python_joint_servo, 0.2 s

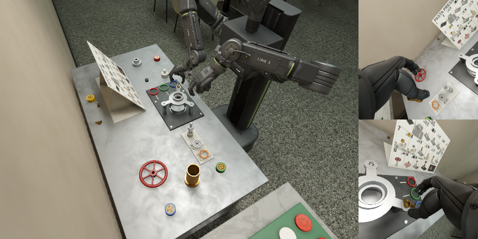R joints 139 6 -134 124 97 -70 146, 422 -89 141, 0 -1 -100, 66 -75 1, 45, tips 12 10 104, 20 67 105, 6 68 105, -8 34 55, -18 32 50. L joints 149 53 -121 115 101 -68 47, 473 193 336, 0 0 -100, -98 19 0, 50, tips 13 -8 105, 20 -71 105, 5 -71 105, -8 -34 56, -18 -33 51. Torso joints 586. Base. Camera 831 656 916, -29 -52 -80, -87 49 0
right.servo_j([2.424, 0.111, -2.340, 2.162, 1.690, -1.223, 2.557])
right.gripper.move(0.045)
right.move_thumb(0.012, 0.010, 0.104)
right.move_index(0.020, 0.067, 0.105)
right.move_middle(0.006, 0.068, 0.105)
right.move_ring(-0.008, 0.034, 0.055)
right.move_little(-0.018, 0.032, 0.050)
left.servo_j([2.605, 0.928, -2.115, 2.003, 1.766, -1.181, 0.812])
left.gripper.move(0.050)
left.move_thumb(0.013, -0.008, 0.105)
left.move_index(0.020, -0.071, 0.105)
left.move_middle(0.005, -0.071, 0.105)
left.move_ring(-0.008, -0.034, 0.056)
left.move_little(-0.018, -0.033, 0.051)
torso.move(0.586)
base.move(0.000, 0.000, 0.000)

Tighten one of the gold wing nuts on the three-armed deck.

right.servo_j([2.440, 0.178, -2.343, 2.232, 1.549, -1.169, 2.441])
right.gripper.move(0.044)
right.move_thumb(0.013, 0.010, 0.104)
right.move_middle(0.005, 0.068, 0.105)
right.move_little(-0.017, 0.032, 0.050)
left.servo_j([2.605, 0.927, -2.115, 2.002, 1.766, -1.182, 0.811])
